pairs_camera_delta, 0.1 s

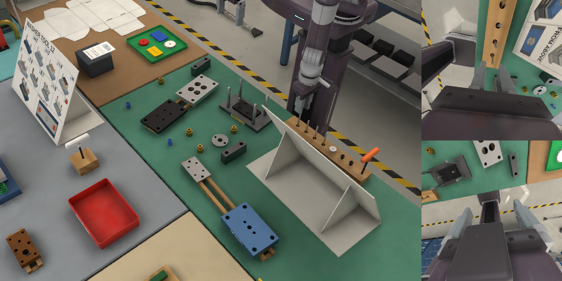R 70 -454 1525, 0 67 74, -62 -58 52, 94. L 320 -117 1463, 0 67 74, -77 47 -43, 27. Base. Camera 1974, 0 -67 -74

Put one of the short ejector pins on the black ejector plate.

R: position x=+0 y=+0 z=+0 | L: position x=-1 y=+6 z=+8 rotation rx=+0.1 ry=-0.1 rz=+0.1 | base forward=+0 left=+0 turn_left=+0.0
